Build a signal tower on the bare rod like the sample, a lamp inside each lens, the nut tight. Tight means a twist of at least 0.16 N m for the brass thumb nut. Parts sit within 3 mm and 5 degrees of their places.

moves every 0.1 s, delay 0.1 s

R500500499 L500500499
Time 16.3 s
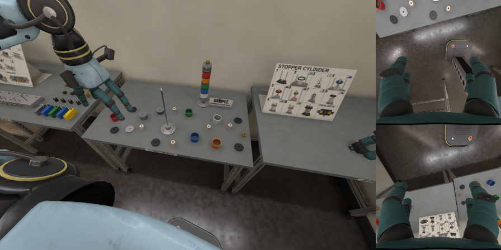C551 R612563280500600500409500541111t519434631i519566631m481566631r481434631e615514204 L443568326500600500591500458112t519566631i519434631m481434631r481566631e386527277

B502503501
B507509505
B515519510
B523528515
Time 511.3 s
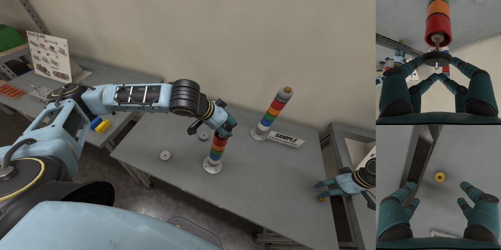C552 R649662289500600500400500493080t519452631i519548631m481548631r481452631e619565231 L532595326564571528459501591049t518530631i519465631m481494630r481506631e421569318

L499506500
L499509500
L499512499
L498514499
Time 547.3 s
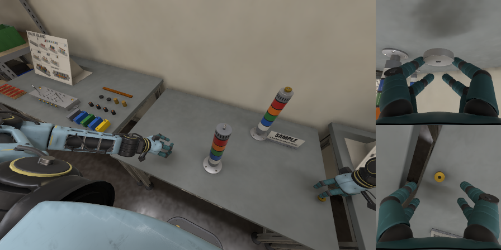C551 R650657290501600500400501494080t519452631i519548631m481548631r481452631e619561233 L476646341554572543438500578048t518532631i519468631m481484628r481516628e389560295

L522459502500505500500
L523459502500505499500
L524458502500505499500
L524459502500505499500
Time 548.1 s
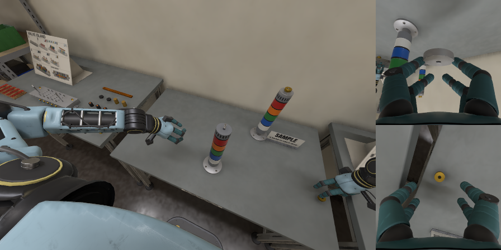C552 R649662289501600500400501493080t519452631i519548631m481548631r481452631e619565231 L491623340558572538446500584048t518532631i519468631m481484628r481516628e390561294

L523459501500505499500
L523459502500504500500
L523458501500504500500
L522458502500505500500
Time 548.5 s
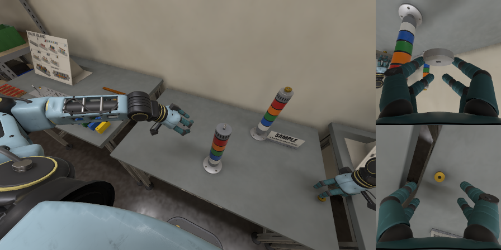C552 R649662289501600500400501493080t519452631i519548631m481548631r481452631e619565231 L499609341560572534450500587048t518532631i519468631m481484628r481516628e393562298

L523458502500505499500
L524458502500505499500e519498521
L525458500500505499500
L525460499500504500500
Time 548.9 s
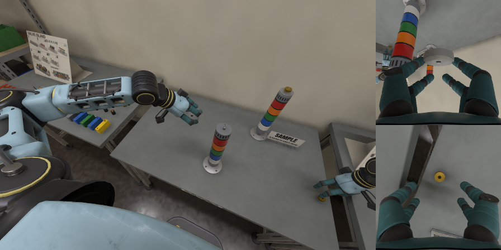C552 R649662289501600500400501493080t519452631i519548631m481548631r481452631e619565231 L505597342562572531455501589048t518532631i519468631m481484628r481516628e397562303

L528465493500504500500
L532472487500503500500
L535481479
L537489474
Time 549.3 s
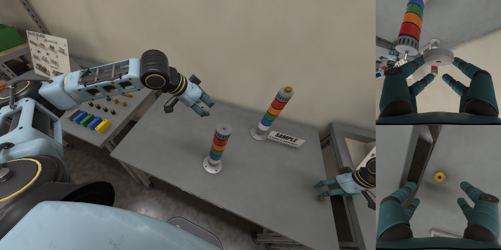C552 R649661289501600500400501493080t519452631i519548631m481548631r481452631e619565231 L517585338563572528459501591048t518532631i519468631m481484628r481516628e408561312

L537496471500501499500
L536500471
L531504473
L524507478
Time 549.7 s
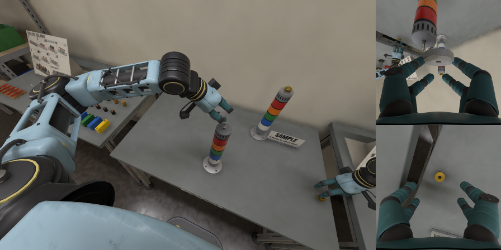C552 R649661289501600500400501493080t519452631i519548631m481548631r481452631e619565231 L528585331563572528459501591048t518532631i519468631m481484628r481516628e417563317

L514509484
L505509491
hold
hold
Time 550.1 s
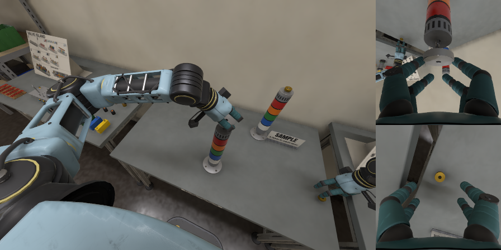C552 R649661289500600500400500493080t519452631i519548631m481548631r481452631e619565231 L533587326564572528459501591048t518532631i519468631m481484628r481516628e423565320

hold
L499500499
L499500499
hold
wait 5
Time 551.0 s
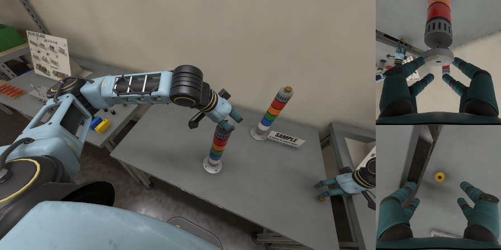C552 R649661289500600500400500493080t519452631i519548631m481548631r481452631e619565231 L533588326564572527459501591048t518532631i519468631m481484628r481516628e423565320

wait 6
L498500498
hold
L497501497
hold
hold
hold
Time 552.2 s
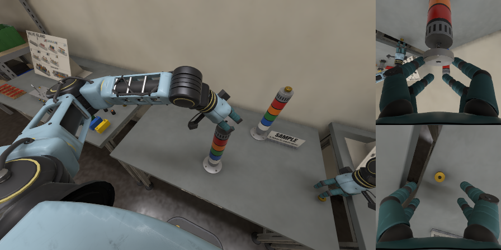C552 R649661289500600500400500493080t519452631i519548631m481548631r481452631e619565231 L532588325564572527459501591048t518532631i519468631m481484628r481516628e423565320

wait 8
L499501499
L499502499
L499503499
L499503499
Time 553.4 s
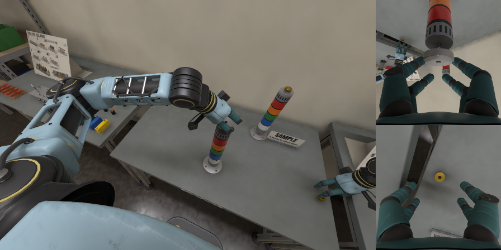C552 R649661289500600500400500493080t519452631i519548631m481548631r481452631e619565231 L532589325564572527459501591048t518532631i519468631m481484628r481516628e423566320

L499503499
L498504499
L498504498
L499504498
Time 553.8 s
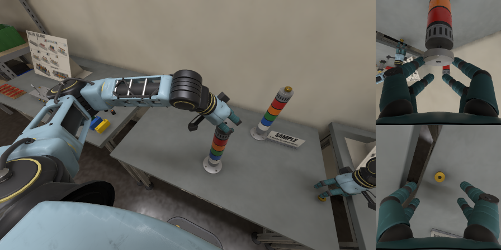C552 R649661289500600500400500493080t519452631i519548631m481548631r481452631e619565231 L532590325564572527459501591048t518532631i519468631m481484628r481516628e423566319

L499503499
L499503499
L499503499
L499504499
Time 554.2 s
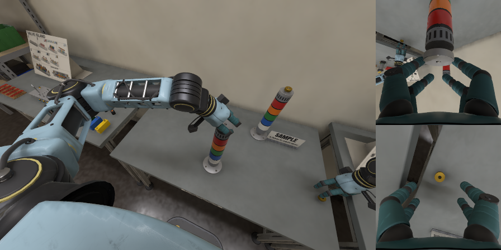C552 R649661289500600500400500493080t519452631i519548631m481548631r481452631e619565231 L532592325564572527459501591048t518532631i519468631m481484628r481516628e423567319

L499504499
L499503499
hold
hold
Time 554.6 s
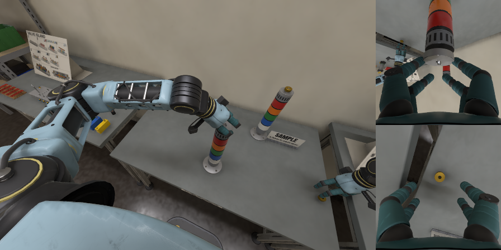C552 R649661289500600500400500493080t519452631i519548631m481548631r481452631e619565231 L533593325564572527459501591048t518532631i519468631m481484628r481516628e423567319

hold
L499500499
L499501500
L499502500
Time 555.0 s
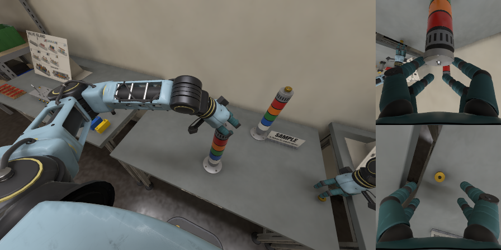C552 R649661289500600500400500493080t519452631i519548631m481548631r481452631e619565231 L533593325564572527459501591048t518532631i519468631m481484628r481516628e423567319

L499503500
L499504500
L499499500
Lt501490499i499516497
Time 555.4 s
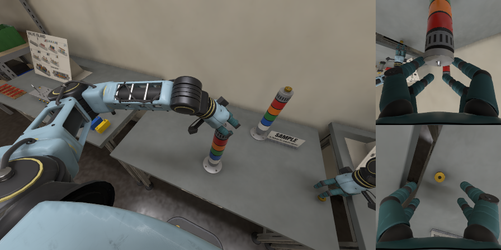C551 R650657290500600500400500494080t519452631i519548631m481548631r481452631e619561232 L534590328564572527460501592048t518532630i519468631m481484628r481516628e424563323

L499496499
hold
hold
hold
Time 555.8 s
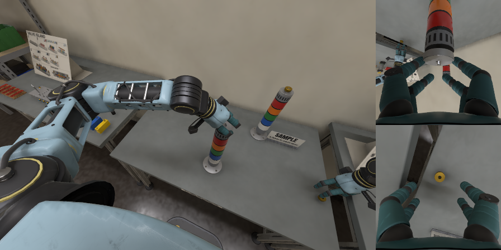C552 R649661289500600500400500493080t519452631i519548631m481548631r481452631e619565231 L533593325564572527459501591048t519532631i519468631m481484628r481516628e423567319

hold
hold
hold
hold
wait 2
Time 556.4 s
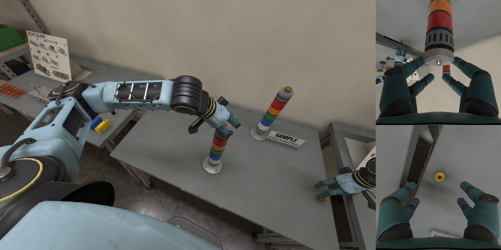C552 R649661289500600500400500493080t519452631i519548631m481548631r481452631e619565231 L533593325564572527459501591048t519532631i519468631m481484628r481516628e423567319

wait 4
L498500499
L498501499
L498502499
L498502500
L498502500
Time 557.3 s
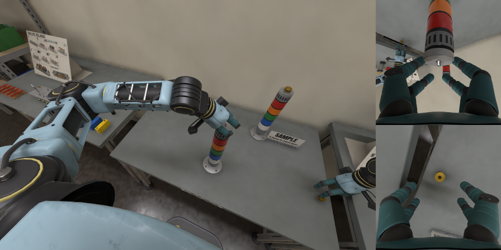C552 R649661289500600500400500493080t519452631i519548631m481548631r481452631e619565231 L532594325564572527459501591048t519532631i519468631m481484628r481516628e422568319

L499502499
L499503499
hold
L499502499
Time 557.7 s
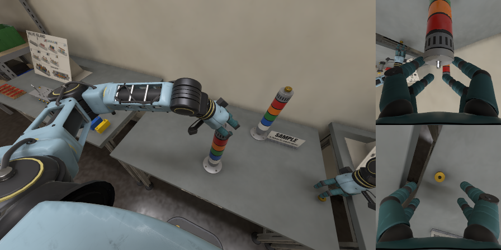C552 R649661289500600500400500493080t519452631i519548631m481548631r481452631e619565231 L533595325564572527459501591048t519532631i519468631m481484628r481516628e422568319

L498502499
L498503499
L499503499
L499499499
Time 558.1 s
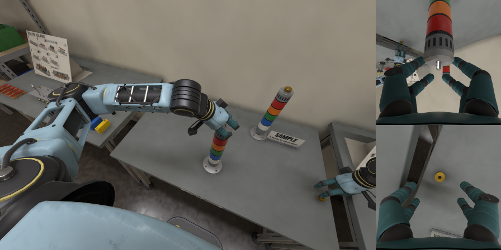C552 R649661289500600500400500493080t519452631i519548631m481548631r481452631e619565231 L532595325564572528459501591048t519532631i519468631m481484628r481516628e422568319

hold
L499499500
hold
hold
hold
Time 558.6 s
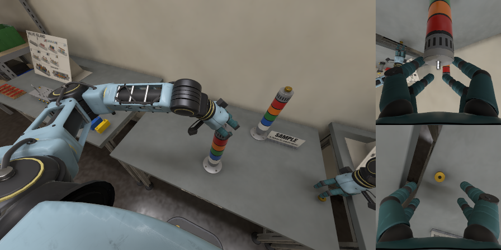C552 R649661289500600500400500493080t519452631i519548631m481548631r481452631e619565231 L532595325564572528459501591048t519532631i519468631m481484628r481516628e422568319

Li501515497
Lt500495499i500507499
Lt500501500i500499500
Lt500503500i500498500m500497500r500503500
Lt500504500i500496500m500495500r500505500
Lt500511500i500489500m500480502r500520502
Lt500516500i500482500m500473503r500528503
Lt500510500i500488500m500476502r500525502
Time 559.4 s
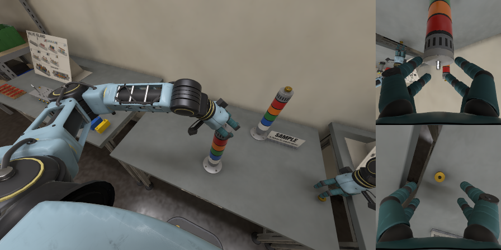C552 R649661289500600500400500493080t519452631i519548631m481548631r481452631e619565231 L532595325564572527459501591064t519541631i519460631m481473630r481527630e422568319

Li500495500m500485501
Lm500492500r500508500
hold
hold
hold
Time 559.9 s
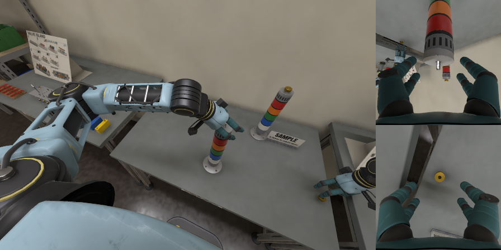C552 R649661289500600500400500493080t519452631i519548631m481548631r481452631e619565231 L532595325564572527459501591080t519548631i519452631m481452631r481548631e422568319

L498497499
L496494498
L494487498
L491481498
L484479500500503500500
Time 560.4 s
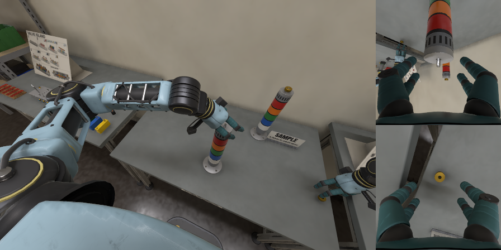C552 R649661289500600500400500493080t519452631i519548631m481548631r481452631e619565231 L531593325564572527459501591080t519548631i519452631m481452631r481548631e422568319

L476480503500507500500
L469486507500513500500
L465492510500518500500
L464498512500520500500
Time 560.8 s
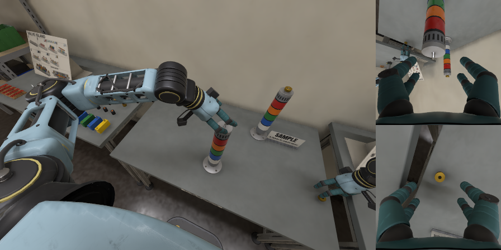C552 R649661289500600500400500493080t519452631i519548631m481548631r481452631e619565231 L524587326566572522468501595080t519548631i519452631m481452631r481548631e414564316

L464501514500521500500
L465503515500521500500
L466505516501521499500
L466508516501522499500
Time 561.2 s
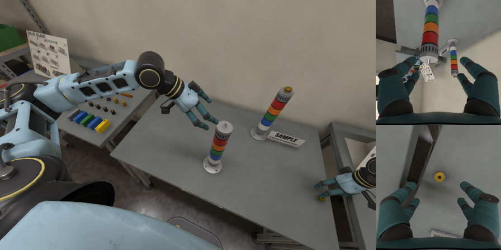C552 R649661289500600500400500493080t519452631i519548631m481548631r481452631e619565231 L513587330569572505491501600080t519548631i519452631m481452631r481548631e403562308

L466511516501522499500
L467513515500522500500
L468514514500521500500
L472513512500519500500
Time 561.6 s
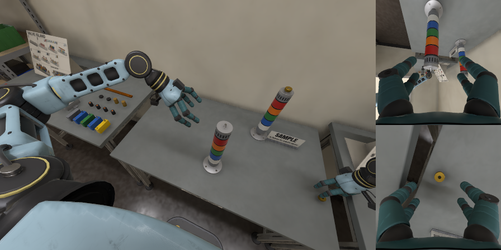C552 R649661289500600500400500493080t519452631i519548631m481548631r481452631e619565231 L500592336569572486519500598080t519548631i519452631m481452631r481548631e397562303

L476511510501517500500
L482508508501513500500
L488505506501509500500
L494503503
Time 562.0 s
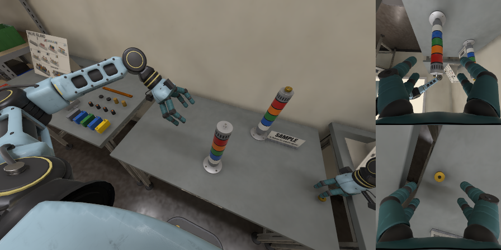C552 R649661289501600500400501493080t519452631i519548631m481548631r481452631e619565231 L494595338566571476535500594080t519548631i519452631m481452631r481548631e398563304

hold
hold
L499500499
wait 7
R499501499t500510500i500489500m500490500r500511500
R499503499t500511500i500488500m500489500r500512500
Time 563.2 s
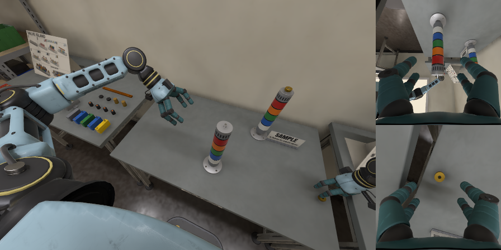C552 R649661289500600500400501493079t519452631i519548631m481547631r481453631e619565231 L493595339565572475537499593080t519548631i519452631m481452631r481548631e398563304

R499506499t500511500i500488500m500489500r500512500
R500510499t500502500i500498500m500498500r500501500
R500513499t500508499i500489499m500489499r500511499
R499515499t500505500i500495500m500495500r500505500
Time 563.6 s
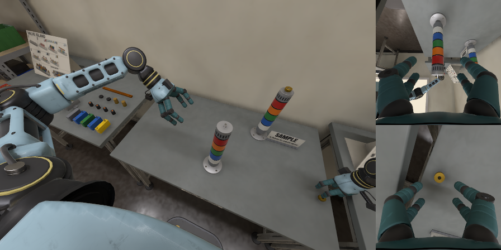C552 R649664289500600500400500493057t519463631i519537631m481537631r481463631e618567232 L493595339565572475537499593080t519548631i519452631m481452631r481548631e398563304

R499515499t500505500i500495500m500495500
R498516499t500508499i500489498m500489498r500511498
R499516498t500501500i500499500m500499500r500501500
R498516498r500498500
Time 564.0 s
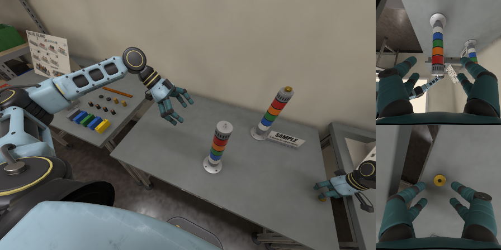C552 R649669289500600500400500493039t519472631i519527630m481528631r481473630e617571234 L493595339565572475537499593080t519548631i519452631m481452631r481548631e398563304

R499515498
R500514499t500498500
R500511499
R500507499i500501500
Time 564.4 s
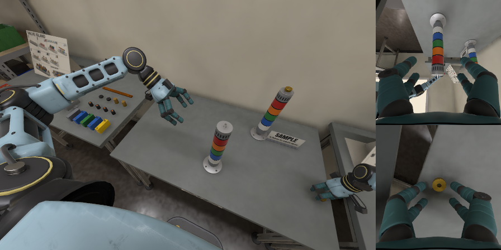C552 R649674289500600500400500493044t519469631i519530631m481530631r481469631e614575236 L493595339565572475537499593080t519548631i519452631m481452631r481548631e398563304

hold
hold
R499500499
hold
hold
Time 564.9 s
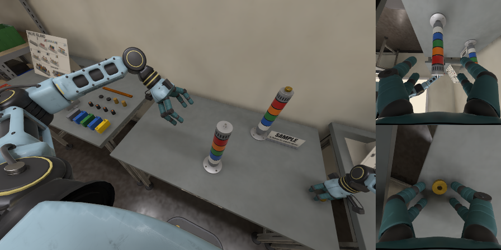C552 R649676289501600500400501493045t519469631i519531631m481531631r481469631e614576237 L493595339565572475537500593080t519548631i519452631m481452631r481548631e398563304

hold
hold
hold
R500499499
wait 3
R499499498
R499499496
R499498493
R499499492
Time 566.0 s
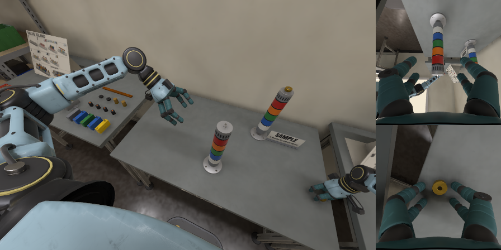C552 R649676288501600500400501493045t519469631i519531631m481531631r481469631e614576236 L493595339565572475537500593080t519548631i519452631m481452631r481548631e398563304

R499499492
R499500492
R499499493
R499499494
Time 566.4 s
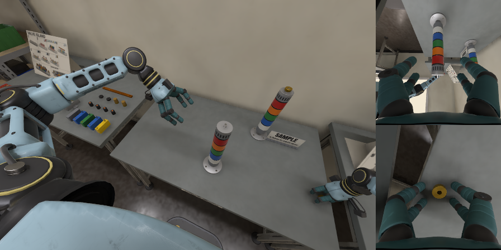C552 R649676286501600500400501493045t519469631i519531631m481531631r481469631e616575233 L493595339565572475537500593080t519548631i519452631m481452631r481548631e398563304

R499499495
hold
hold
hold
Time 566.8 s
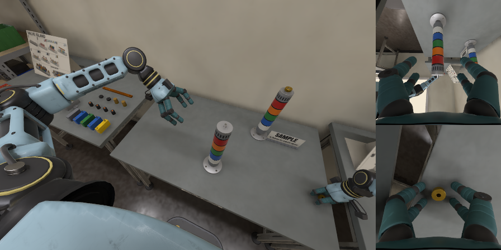C552 R649676285501600500400501493045t519469631i519531631m481531631r481469631e616574232 L493595339565572475537500593080t519548631i519452631m481452631r481548631e398563304

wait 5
Rt500505500i500496500m500495500r500504500
Ri500495500
Rt500505500m500495500r500504500
Rt500505500i500495500m500495500r500504500
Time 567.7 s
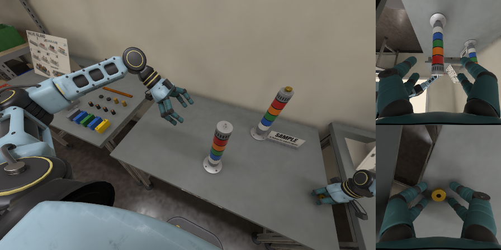C552 R649676284501600500400501493037t519473631i519527631m481526631r481472631e616574232 L493595339565572475537499593080t519548631i519452631m481452631r481548631e398563304

Rt500505500i500495500m500495500r500504500
Rt500505500i500495500m500495500r500504500
Rt500505500i500495500m500495500r500504500
Rt500505500i500495500m500495500r500504500
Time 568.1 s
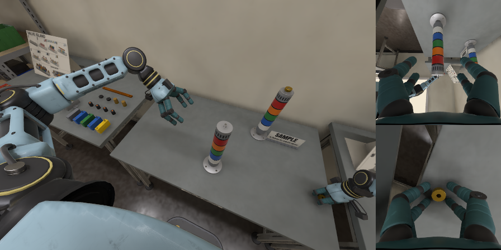C552 R649676284500600500400501493025t519480631i519522631m481521631r481476631e616574232 L493595339565572475537500593080t519548631i519452631m481452631r481548631e398563304

Rt500505500i500495500m500495500r500504500
Rt500505500i500495500m500495500r500504500
Rt500505500i500495500m500495500r500504500
Rt500505500i500495500m500495500r500504500
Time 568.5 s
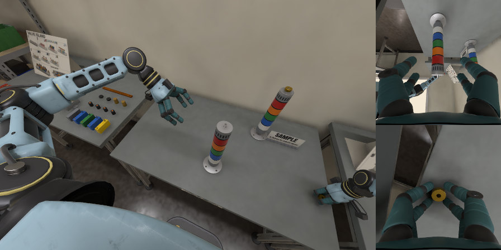C552 R649676284500600500400500493013t519486631i519516631m481515631r481481631e616574232 L493595339565572475537500593080t519548631i519452631m481452631r481548631e398563304

Rt500505500i500495500m500495500r500504500
Rt500505500i500495500m500495500r500504500
Rt500505500i500495500m500495500r500499500
Rt500505500i500495500m500495500
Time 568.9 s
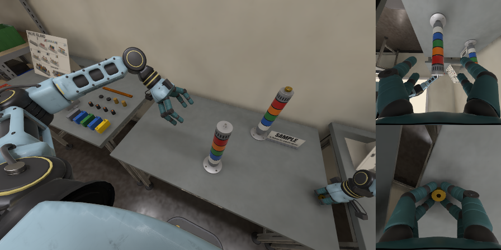C552 R649676284500600500400500493002t519492631i519510631m481510631r481485631e616574232 L493595339565572475537499593080t519548631i519452631m481452631r481548631e398563304

Ri500495500m500494500
Rt500503500i500495500
Rt500506497i500493497m500492496r500508498
R500500499t500511495i500486493m500485492r500516495
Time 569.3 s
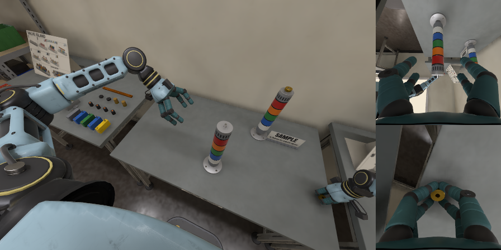C552 R649676285500600500400500493000t519493632i519507632m481507632r481483631e616574233 L493595339565572475537499593080t519548631i519452631m481452631r481548631e398563304

Rt499515492i500481489m500480489r500521492
Rm500484491r500516493
hold
Rt499512494
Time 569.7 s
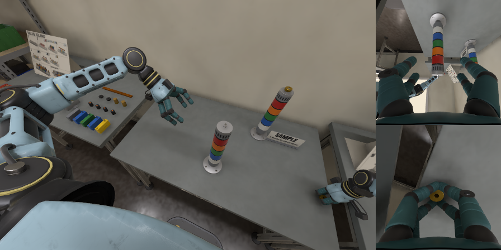C552 R649676284500600500400500493000t519498629i519505630m481502629r481491629e616574233 L493595339565572475537500593080t519548631i519452631m481452631r481548631e398563304

hold
hold
hold
hold
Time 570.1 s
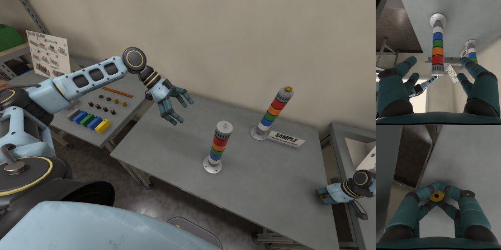C552 R649676284500600500400500493000t520498629i519505630m481502629r481491629e616574233 L493595339565572475537500593080t519548631i519452631m481452631r481548631e398563304

hold
hold
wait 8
R499498499t499509495i500483491m500486492r500513494
Rt499499499i500494496m500497497r500504498
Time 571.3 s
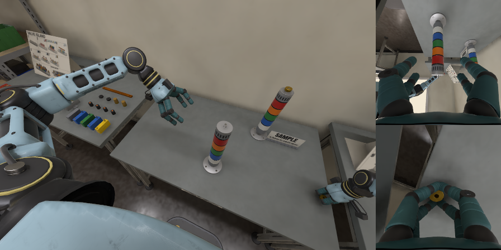C552 R649676284500600500400500493000t520498629i519505630m481502629r481491629e616574233 L493595339565572475537500593080t519548631i519452631m481452631r481548631e398563304

Rt499483501i500513500m500516501r500489501
Rt499472502i500525501m500528502r500479502
Rt499473502i500527502m500528502r500478502
Rt499478500i500517501m500518501r500482501
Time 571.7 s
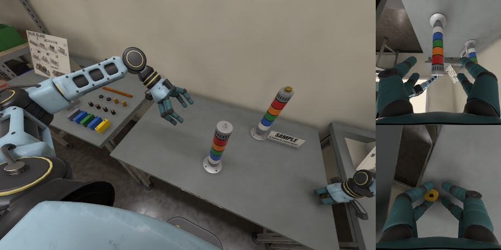C552 R649676284500600500400501493032t520475631i519524631m481524631r481474631e616574232 L493595339565572475537499593080t519548631i519452631m481452631r481548631e398563304

Rt499486499m500507500r500488500
R500499499t498491499r500492500
Rt499496500i500499500m500499500r500498500
Rt499507500i500492499m500491499r500510499
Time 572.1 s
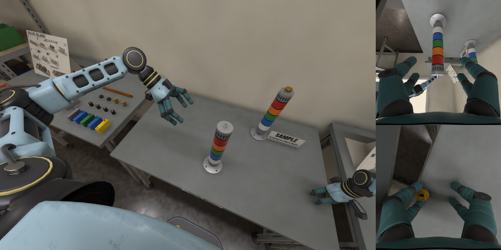C552 R649676285501600500400501493051t519463631i519531631m481531631r481464631e617574232 L493595339565571475537500593080t519548631i519452631m481452631r481548631e398563304

Rt500516498i500481495m500481495r500523496
Rt499522495i500472490m500472490r500532491
Rt499514497i500484495m500485495r500519495
R499498499t499503500i500500501m500501500r500502500
